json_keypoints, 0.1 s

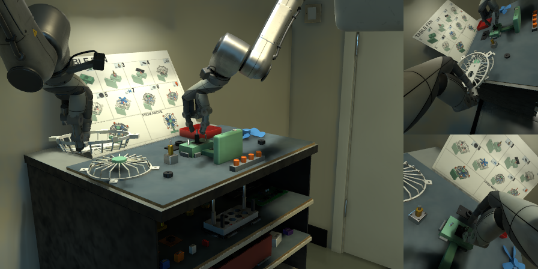R 628 -30 77, 0 0 -100, 100 10 0, 11, tips 15 31 134, 17 70 135, 7 47 79, -11 43 71. L 521 345 132, 0 0 -100, -77 64 0, 7, tips 16 -34 134, 17 -66 136, 7 -48 67, -11 -47 60. Camera -245 675 346, 75 -62 -25, -64 -77 -2
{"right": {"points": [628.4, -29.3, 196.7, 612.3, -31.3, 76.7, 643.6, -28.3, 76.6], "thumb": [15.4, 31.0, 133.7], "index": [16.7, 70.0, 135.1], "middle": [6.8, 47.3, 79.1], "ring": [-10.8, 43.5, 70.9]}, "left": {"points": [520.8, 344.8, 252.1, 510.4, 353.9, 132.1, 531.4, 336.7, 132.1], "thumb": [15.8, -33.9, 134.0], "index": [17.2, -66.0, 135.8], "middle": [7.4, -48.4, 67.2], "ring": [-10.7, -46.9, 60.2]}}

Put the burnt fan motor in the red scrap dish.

{"right": {"points": [628.3, -29.4, 178.3, 611.5, -31.3, 58.3, 645.0, -28.1, 58.3], "thumb": [15.0, 30.5, 133.8], "index": [15.8, 72.1, 135.9], "middle": [7.1, 47.1, 79.4], "ring": [-10.8, 43.2, 70.6]}, "left": {"points": [520.8, 344.6, 252.3, 513.2, 351.4, 132.3, 528.7, 338.7, 132.3], "thumb": [16.6, -54.0, 127.4], "index": [20.7, -45.5, 128.5], "middle": [7.4, -48.5, 67.2], "ring": [-10.7, -47.0, 60.2]}}
